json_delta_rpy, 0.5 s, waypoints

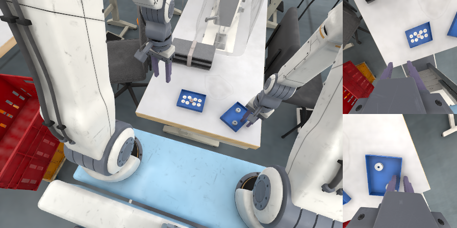R 596 -198 18, 0 0 -100, -52 -85 0, 20. L 598 169 181, 0 0 -100, -26 -96 0, 40. Camera 222 19 642, 45 14 -88, 29 -96 0

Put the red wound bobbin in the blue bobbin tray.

{"right": {"position": {"x": -4.9, "y": -16.5, "z": 48.1}}, "left": {"position": {"x": 22.2, "y": -63.0, "z": -49.1}, "rotation": {"roll": -0.3, "pitch": -0.2, "yaw": -39.2}, "grip": 0.42}}
